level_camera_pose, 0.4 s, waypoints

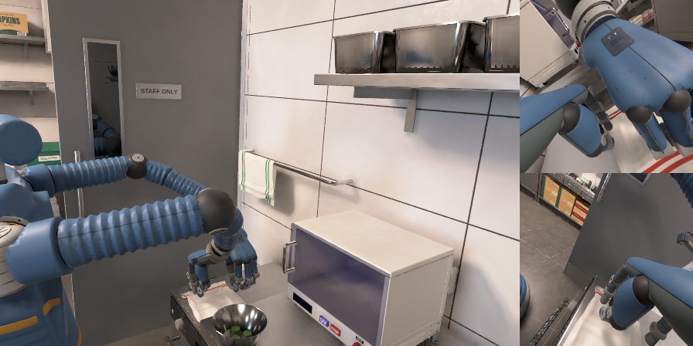R -207 794 1285, -3 100 5, -56 -6 82, 7, tips 27 61 196, 37 92 199, 7 96 199, -22 96 194. L -65 791 1339, 0 100 1, -57 -1 82, 14, tips 26 -55 198, 37 -94 200, 7 -95 200, -22 -96 194. Camera 859, 1 23 97, 100 -4 0
R448699571497600505444494582007t500500500i500500500m500500500r500500500 L484698585500600501443499582014t500500500i500500500m500500500r500500500

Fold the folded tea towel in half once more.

R453699567500600500443500582014t500494502i500502502m500499501 L482698584500600501443499582014t500501500i500499500
